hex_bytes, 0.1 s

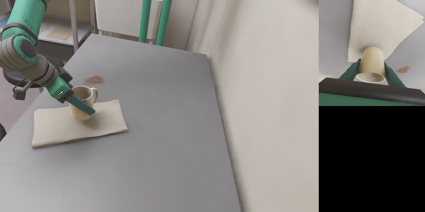R -180 515 572, 47 81 35, -60 0 80, 78. Camera 583, 10 64 76, 99 -16 0

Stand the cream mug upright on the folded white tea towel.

8407F583E80080080077E
